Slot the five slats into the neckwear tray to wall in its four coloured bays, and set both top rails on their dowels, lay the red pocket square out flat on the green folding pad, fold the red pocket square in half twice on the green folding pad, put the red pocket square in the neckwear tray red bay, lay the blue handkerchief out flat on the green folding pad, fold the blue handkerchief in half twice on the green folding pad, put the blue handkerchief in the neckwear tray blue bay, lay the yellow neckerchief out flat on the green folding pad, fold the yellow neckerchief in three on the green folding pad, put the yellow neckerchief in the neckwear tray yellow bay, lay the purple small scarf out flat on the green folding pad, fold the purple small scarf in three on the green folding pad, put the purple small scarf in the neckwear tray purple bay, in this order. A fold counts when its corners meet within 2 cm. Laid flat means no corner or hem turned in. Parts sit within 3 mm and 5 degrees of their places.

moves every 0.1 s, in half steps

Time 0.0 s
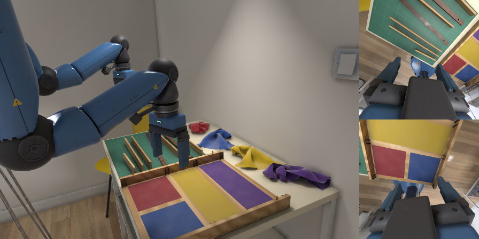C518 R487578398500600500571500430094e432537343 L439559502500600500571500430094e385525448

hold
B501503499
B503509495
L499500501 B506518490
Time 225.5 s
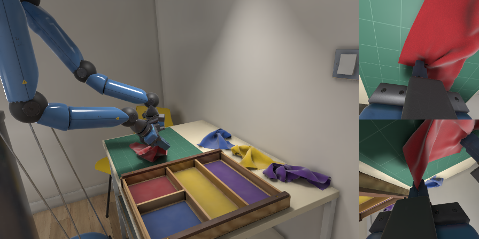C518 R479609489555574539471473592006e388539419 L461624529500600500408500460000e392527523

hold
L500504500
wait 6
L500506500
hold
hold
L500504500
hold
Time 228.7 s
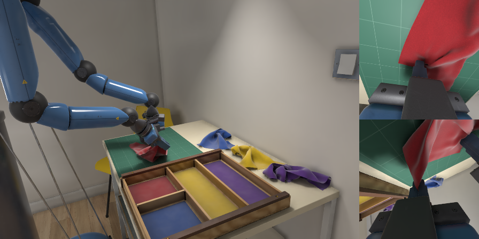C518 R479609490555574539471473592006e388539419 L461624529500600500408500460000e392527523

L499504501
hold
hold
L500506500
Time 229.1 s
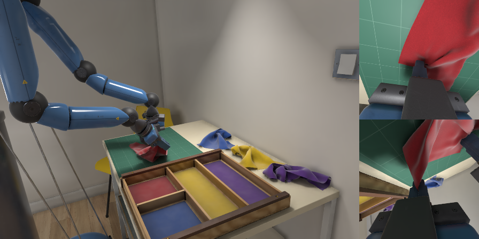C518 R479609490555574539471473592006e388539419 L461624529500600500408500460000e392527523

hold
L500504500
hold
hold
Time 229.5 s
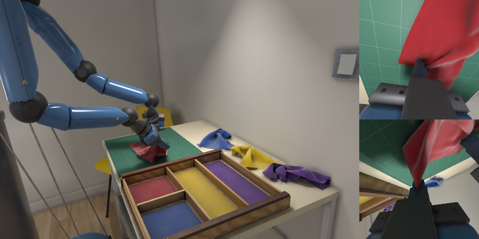C518 R479609490555574539471473592006e388539419 L461624529500600500408500460000e392527523

hold
L499506501
hold
L500504500
hold
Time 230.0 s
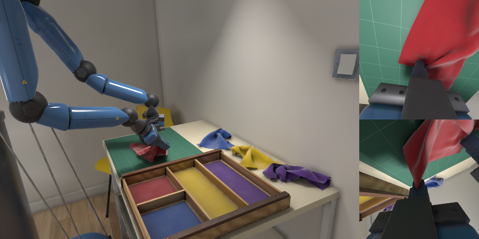C518 R479609489555574539471473592006e388539419 L461624529500600500408500460000e392527523

hold
hold
L499506501
hold
hold
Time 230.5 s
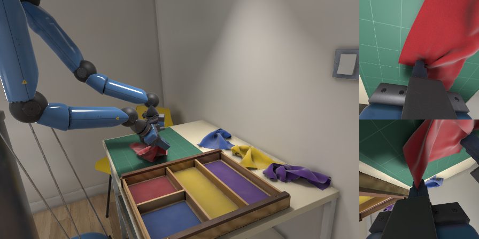C518 R479609489555574539471473592006e388539419 L461624529500600500408500460000e392527523

L500486500
L500472500
L500464500501500499500
L499464499
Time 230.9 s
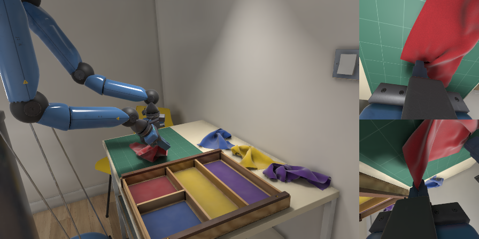C518 R479609490555574539471473592006e388539419 L461619529500600500408501460000e388529523

L499476499
hold
hold
hold
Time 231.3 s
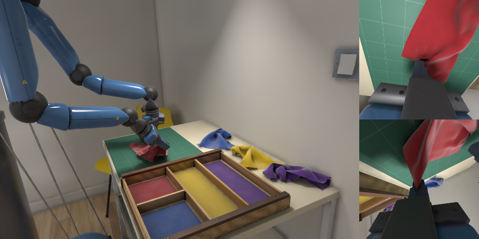C518 R479609490555574539471473592006e388539419 L461616529501600500408501460000e386530523

hold
hold
hold
hold
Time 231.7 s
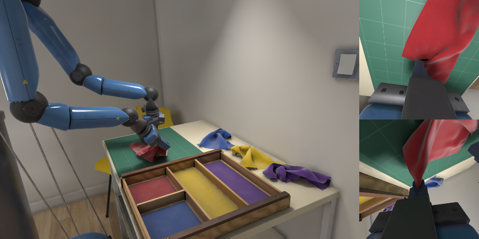C518 R479609490555574539471473592006e388539419 L461616529500600500408501460000e386530523

hold
hold
hold
hold
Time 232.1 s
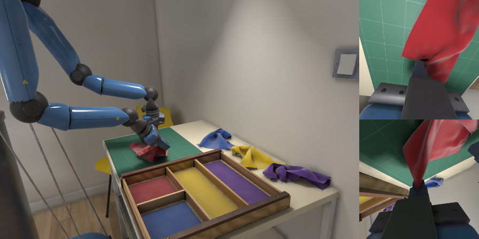C518 R479609490555574539471473592006e388539419 L461616529501600500408501460000e386530523

hold
hold
hold
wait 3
L501500499500494500540
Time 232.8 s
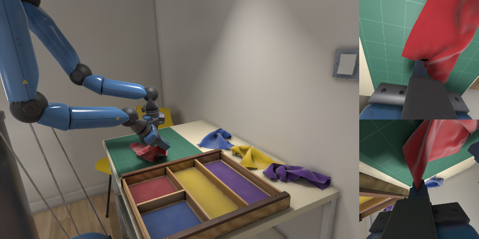C518 R479609490555574539471473592006e388539419 L461616529501600500408501460000e386530523

L503500497500488500540
L505502494500482500540
L507502493500476500540
L508500494500474500540
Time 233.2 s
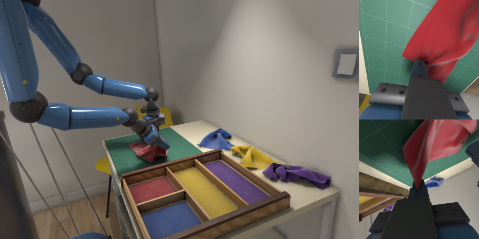C518 R479609490555574539471473592006e388539419 L462617528500600500415501448009e388529522

L507502493500472500535
L508502491500470500500
L508502491500470500500
L508502491499470499500
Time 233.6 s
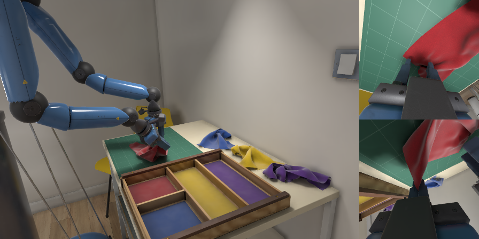C518 R479609490555574539471473592006e388539419 L464617526500600501429501430044e390527522

L508502491499470499500
L508502491500472500500
L508502491500472500500
L507504493500472500500
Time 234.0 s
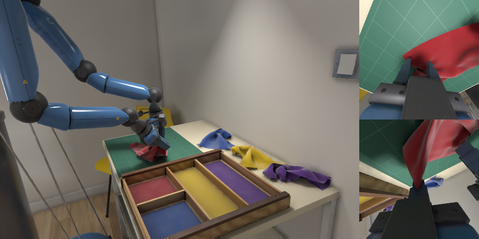C518 R479609490555574539471473592006e388539419 L466618524501600500446501416044e393526521

L507506493499474501500
L505508494499478501500
L504510496500484500500
L500514497
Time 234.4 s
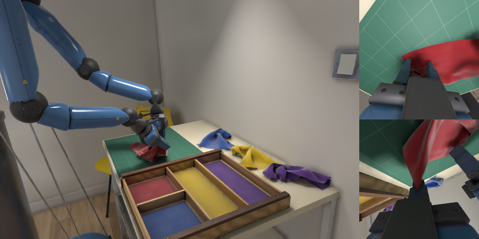C518 R479609490555574539471473592006e388539419 L467620523500600500461500408044e397524521

L501514499
L501508499
hold
hold
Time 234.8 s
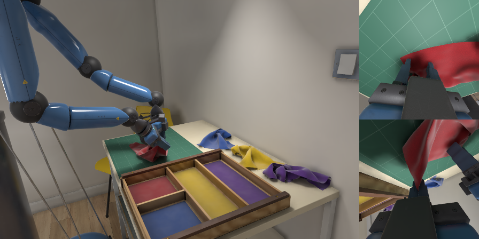C518 R479609490555574539471473592006e388539419 L467622522500600500461500408044e399522521

hold
hold
L500502500
L500504500
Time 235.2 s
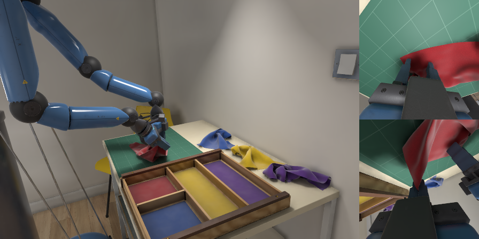C518 R479609490555574539471473592006e388539419 L467622522500600500461500408044e399522521

L500504500
L500506500
L500506500
L500504500
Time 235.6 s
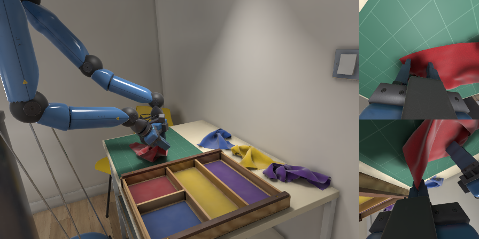C518 R479609490555574539471473592006e388539419 L467624522500600500461500408044e400521521

L500504500
L500506500
L500506500
L499506501
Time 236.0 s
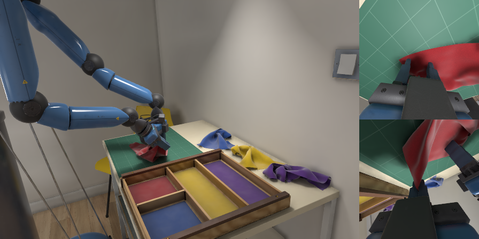C518 R479609490555574539471473592006e388539419 L467624522500600500461500408044e402520521

hold
L497506500
hold
hold
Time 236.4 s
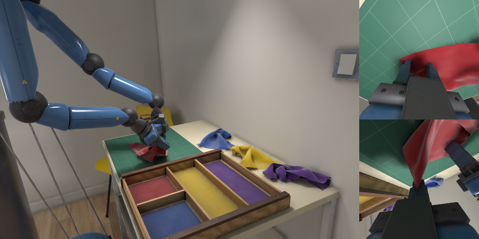C518 R479609490555574539471473592006e388539419 L467625522500600500461500408044e403519521

hold
L497506500500498500500
hold
L497504500500500500500
hold
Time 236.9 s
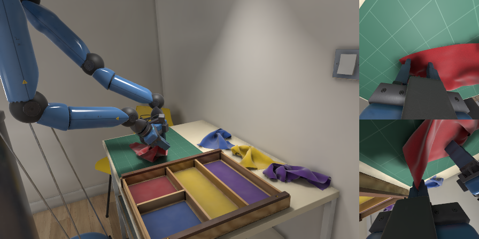C518 R479609490555574539471473592006e388539419 L467624522500600500462500408044e402520521

hold
L497506500
hold
hold
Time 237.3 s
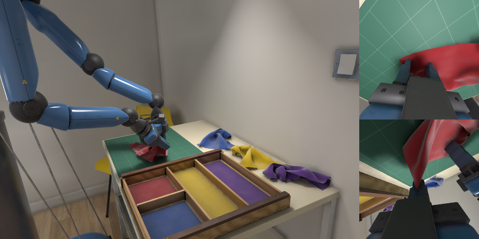C518 R479609490555574539471473592006e388539419 L467625522500600500462500408044e402520521

hold
hold
L497504500499500501500
L497504500497500500493
hold
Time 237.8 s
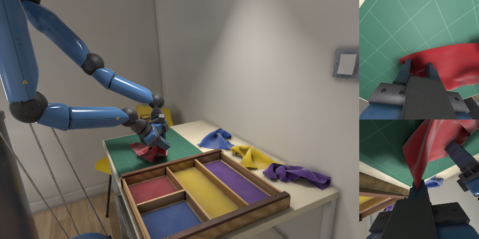C518 R479609490555574539471473592006e388539419 L467624522500600499462499408043e402520521

L497506500500500500493
hold
hold
hold
L496504499499500501492
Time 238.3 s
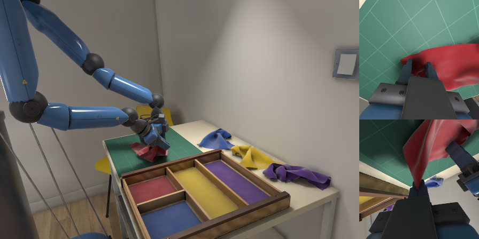C518 R479609490555574539471473592006e388539419 L467625523500600499462499408037e402519521

hold
hold
L496506499
L496506499499500501493
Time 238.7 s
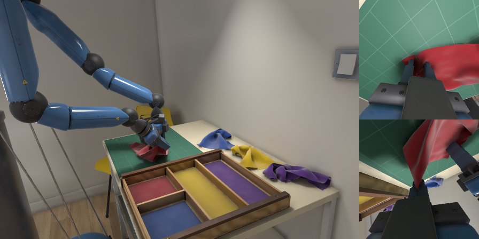C518 R479609490555574539471473592006e388539419 L468625523500600499462499408029e403519521

hold
L496504499
hold
L496506499499500501493
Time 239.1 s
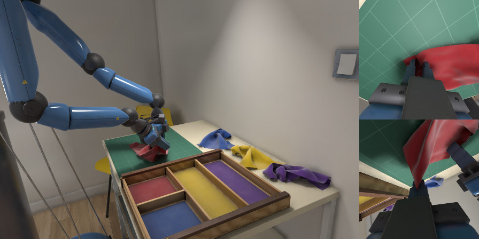C518 R479609490555574539471473592006e388539419 L468625523500600499462499408023e403519521

hold
hold
L496504499
L496504499499500501493
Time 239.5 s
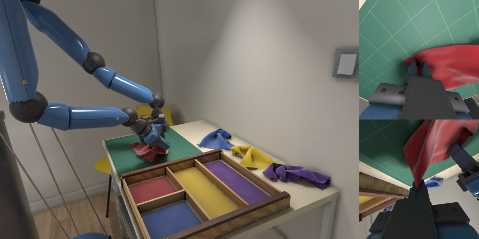C518 R479609490555574539471473592006e388539419 L468625523500600499462499408016e404519521

hold
hold
hold
L496506499500500500495
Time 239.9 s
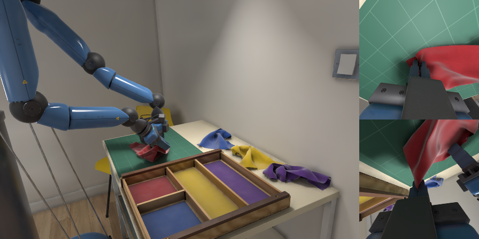C518 R479609490555574539471473592006e388539419 L468625523500600499462499408009e403519521

hold
L496504499
hold
hold
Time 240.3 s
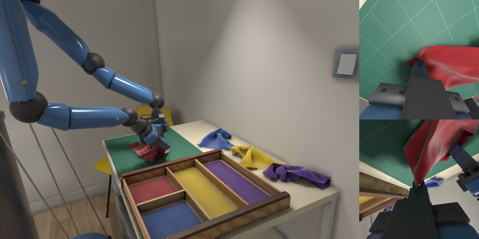C518 R479609490555574539471473592006e388539419 L468625523500600499462499408002e403519521

L496506499
hold
hold
L496504499
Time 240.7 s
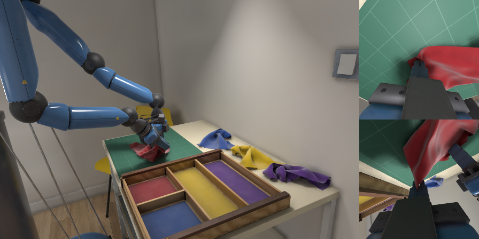C518 R479609490555574539471473592006e388539419 L468625523500600499462499408002e403519521

hold
hold
L496506499
hold
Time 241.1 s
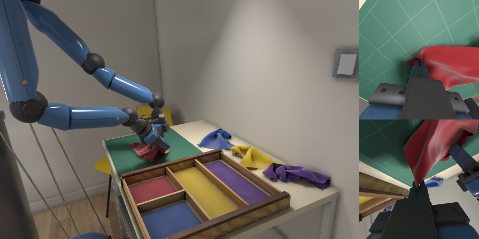C518 R479609490555574539471473592006e388539419 L468625523500600499462499408002e403519521

hold
L496504499
hold
hold
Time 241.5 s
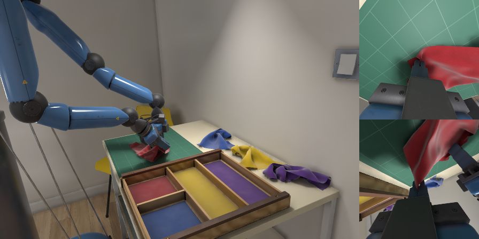C518 R479609490555574539471473592006e388539419 L468625523500600499462499408002e403519521

L496506499
hold
hold
L496504499
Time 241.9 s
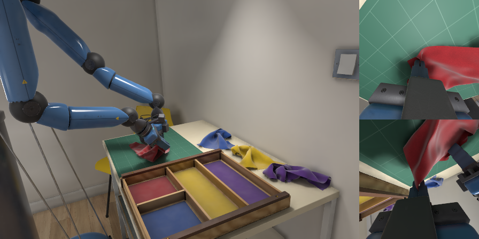C518 R479609490555574539471473592006e388539419 L468625523500600499462499408002e403519521

hold
hold
L496506499
hold
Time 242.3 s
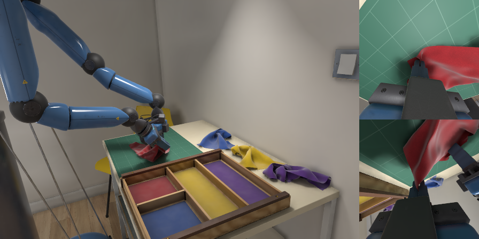C518 R479609490555574539471473592006e388539419 L468625523500600499462499408002e403519521

hold
L496504499
hold
L496506499
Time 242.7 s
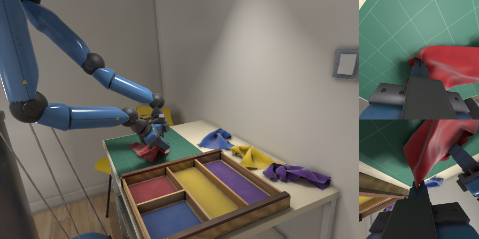C518 R479609490555574539471473592006e388539419 L468625522500600499462499408002e403519521

hold
hold
L496504499
hold
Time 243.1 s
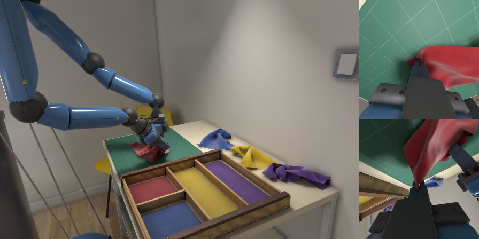C518 R479609490555574539471473592006e388539419 L468625522500600499462499408002e403519521

hold
L496506499
hold
hold
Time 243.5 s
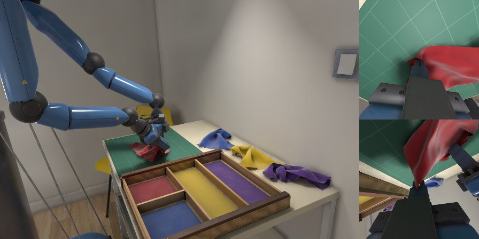C518 R479609490555574539471473592006e388539419 L468625522500600499462499408002e403519521

hold
L496504499
hold
hold
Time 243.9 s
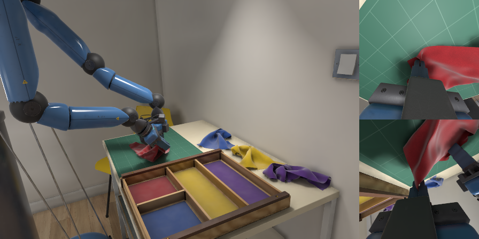C518 R479609490555574539471473592006e388539419 L468625522500600499462499408002e403519521

L496506499
hold
hold
L496504499
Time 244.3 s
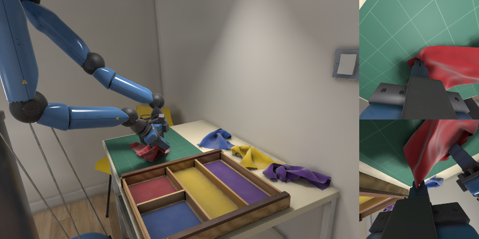C518 R479609490555574539471473592006e388539419 L468625522500600499462499408002e403519521

hold
L496506499
hold
hold
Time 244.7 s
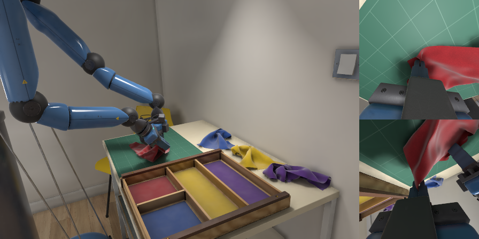C518 R479609490555574539471473592006e388539419 L468625522500600499462499408002e403519521

L496504499
hold
hold
hold
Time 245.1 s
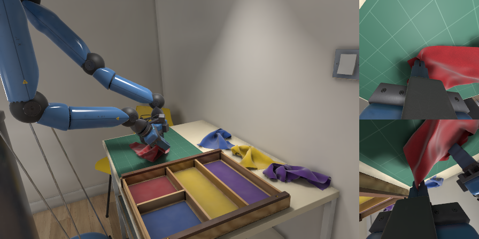C518 R479609490555574539471473592006e388539419 L468625522500600499462499408002e403519521

R499494499502504504500 L494496500497502500500
R499490499503508508500 L493484499497504497500
R496484499506514514500 L493468502496504496500
R494478500506516517500 L492458503494506495500
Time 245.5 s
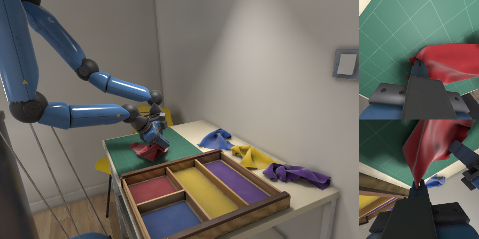C518 R478606489552577538481468593006e388539419 L466620523502600496459498409002e395525522

R494476500507518520500 L490454505495506493500
R494474500508520521500 L489452503495506493500
R492474500509522519500 L487450505495504493500
R490472502508522518500 L485452505497504494500
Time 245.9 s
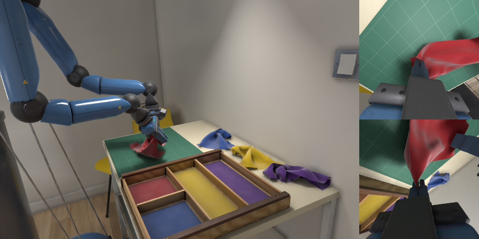C518 R476601489546582535500460592006e388539420 L464609524507599493456497410002e383531522

R486470503505522518500 L480454507497502494500
R483468504506524517500 L478452507497500494500
R482468502506526517500 L478452507497500494500
R482468505505526515500 L476454505497500494500
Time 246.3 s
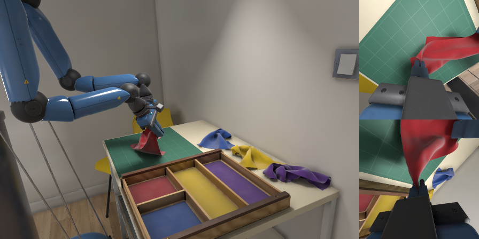C518 R473594490542585532520457588006e388539420 L460600525511599491455497411002e374535522

R483466506505526515500 L476456505497500494500
R483466504504526517500 L478456507498500496500
R482468502504524517500 L479454505498500496500
R482468505506524517500 L479454505497500494500
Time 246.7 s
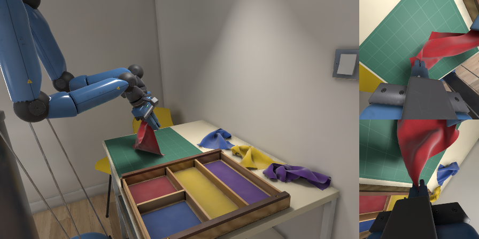C518 R469587491537589527542458581006e389539421 L455590526515598489455497411002e367537522

R482466505506526517500 L476456505498500493500
R482466505505526515500 L475458504500498494500
R479468502503526514500 L470460503500496494500
R476468500502526515500 L467464500501496493500
